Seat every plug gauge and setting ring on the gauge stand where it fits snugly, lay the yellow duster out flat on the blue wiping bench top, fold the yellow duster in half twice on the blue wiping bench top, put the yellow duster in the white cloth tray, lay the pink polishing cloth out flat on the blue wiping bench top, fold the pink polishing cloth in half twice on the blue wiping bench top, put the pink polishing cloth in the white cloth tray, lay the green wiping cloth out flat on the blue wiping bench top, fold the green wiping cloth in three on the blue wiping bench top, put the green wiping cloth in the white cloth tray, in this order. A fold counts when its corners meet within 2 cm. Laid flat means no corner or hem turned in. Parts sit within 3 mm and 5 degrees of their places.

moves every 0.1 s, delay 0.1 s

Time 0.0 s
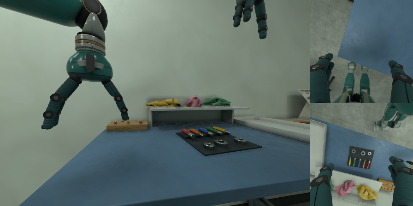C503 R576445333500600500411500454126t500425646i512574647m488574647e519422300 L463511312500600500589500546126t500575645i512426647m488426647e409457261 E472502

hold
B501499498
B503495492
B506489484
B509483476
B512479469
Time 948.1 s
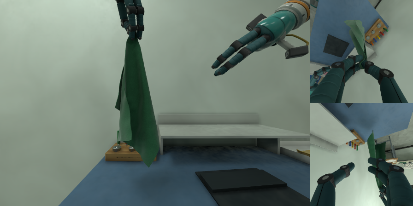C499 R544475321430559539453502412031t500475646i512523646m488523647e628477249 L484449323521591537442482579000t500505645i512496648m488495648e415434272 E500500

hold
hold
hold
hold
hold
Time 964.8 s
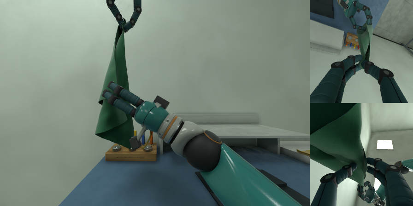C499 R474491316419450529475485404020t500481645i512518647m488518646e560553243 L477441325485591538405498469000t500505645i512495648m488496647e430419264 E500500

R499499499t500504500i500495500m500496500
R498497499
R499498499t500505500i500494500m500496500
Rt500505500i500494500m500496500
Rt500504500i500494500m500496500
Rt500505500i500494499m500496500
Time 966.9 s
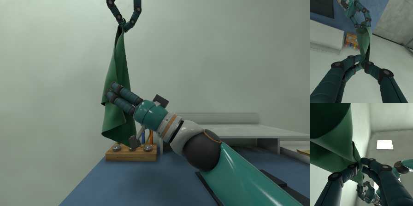C499 R474491316419450529475485404000t500492647i512506648m488506647e560553243 L477441325485591538405498469000t500505645i512495648m488496647e430419264 E500500

hold
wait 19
R502500500500500499500 L499501500500498498500
R504500499500500498500 L499501500501495497500
R506500498500500495500 L498503500501491495500
R507500497500500494500e529492510 L498504500501488494500
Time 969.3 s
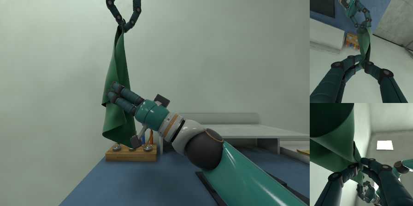C499 R474491316418451529475486404000t500492646i512506648m488506647e561552244 L476441325486592538406500465000t500505645i512495648m488497647e429419264 E500500

R509500498500500493500 L498504501501486493500
R510500498499500493500 L498504501501486493500e496499498
R510500498499500493500 L498504500501486493500
R509501498500500493500 L498504499502486493500
R509500498500500492500 L497505500502486493500
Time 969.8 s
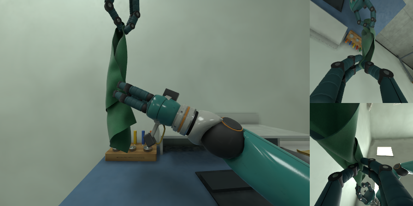C499 R479491314412462530473488404000t500492646i512506648m488506647e578546250 L475443325488592537418512444000t500505645i512495648m488497647e427419264 E500500

R508500497500500492500 L496505500501487492500
R509500497500500493500 L497505500501487492500
R509500497500500493500 L497505500501486493500
R509499497500500492500 L497505500501486493500
R509499497500500492500 L497504500500486493500
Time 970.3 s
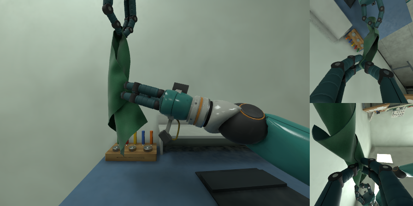C499 R484492313408474530471492405000t500492646i512506648m488506647e593536255 L474446325492593537437524426000t500505645i512495648m488497647e422420264 E500500

R509499497499500492500 L497504500500487493500
R510499498499500492500 L497504500501486492500e493499496
R509499498500499492500e518476505 L497504500501486492500
R508498498500500492500 L497503499500486493500
R508501499499500492500 L496508501499486493500
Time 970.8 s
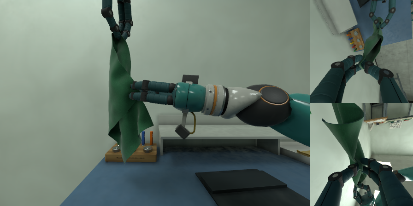C499 R489491311405488530471496404000t500492646i512506648m488506647e605523258 L472448325495593537463532413000t500504645i512495648m488498647e419421262 E500500

R508494499500500492500 L497502499501487493500e493498495
R508497498500500492500 L497504499500487493500
R508497498500500492500 L497505499500486493500
R508499499499500491500 L497508501499486493500
R507496499500500491500 L498505501500486492500
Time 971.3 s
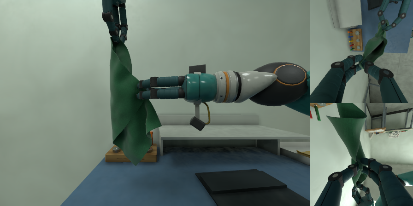C499 R493492311405503530470500405000t500492646i512506648m488506647e611512259 L471452325498594535490535407000t500504645i512495648m488498647e416423262 E500500

R507495499500500492500 L498504500500486492500
R508496498499500492500 L497505499499486493500
R508496498499500492500 L496505500499487493500
R507496499500500492500 L496505501500487493500
R505498499500500493500 L497504501500490495500
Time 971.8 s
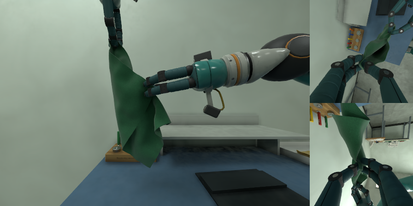C499 R498490310407519530470504405000t500492646i512506648m488506647e616501260 L469455325503594534522533408000t500504645i512495648m488498647e411424262 E500500

R504498499500500496500 L499502500500493497500
R502499500500500498500 L500500499500496498500
hold
hold
hold
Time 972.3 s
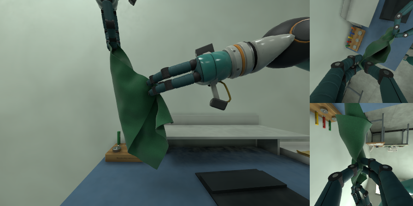C499 R499489310408524530470506405000t500492646i512506648m488506647e616498260 L469455325503594535532532411000t500504645i512495648m488498647e410424261 E500500

hold
hold
hold
hold
hold
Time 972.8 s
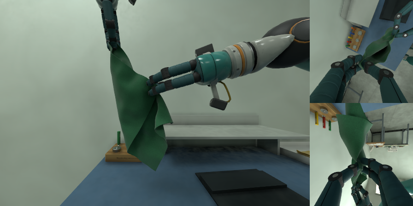C499 R499489310408524530470506405000t500492646i512506648m488506647e616498260 L469455325503594535532532411000t500504645i512495648m488498647e410424261 E500500

hold
hold
R502500499500500499500 L499501501500498499500e500497498
R503499499500500497500 L499502501499495497500
R505498499500500496500 L498504500499492496500
R506495498500500495500 L498502500499490495500
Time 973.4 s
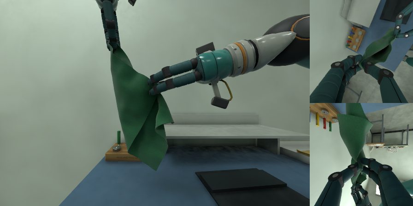C499 R500488310409527530470507405000t500493646i512506648m488506647e617496261 L468455325504594534537530412000t500504645i512495648m488498647e410423261 E500500

R507498498499500494500 L497504500499489495500
R507498499500500494500 L497504500499489495500
R507497499500500494500 L497504500499489495500
R507497499500500494500 L498504500499489494500
R506497499500500494500 L498504500499490494500
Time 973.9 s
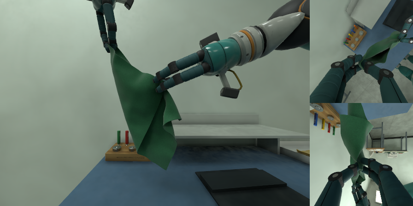C499 R504487309412537530471510405000t500493646i512506648m488506647e619490260 L467457325506594534556525421000t500504645i512495648m488498647e407424260 E500500

R506497499500500494500 L498504500499490495500
R507498500499501494500 L498503500499489495500
R507498500499501494500 L498503500499489495500
R506498499500500495500 L498503500499492496500
R504498499500500496500 L498503500499494497500
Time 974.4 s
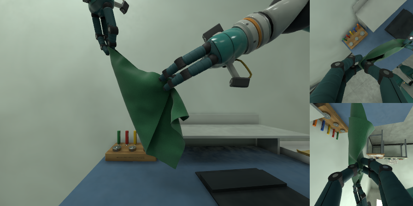C499 R507486309416545531471512405000t500493646i512506648m488506647e619485261 L466459325509594534571518432000t500504645i512495648m488499647e406425260 E500500

L499501500499496498500
R501500500
L500500500
hold
hold
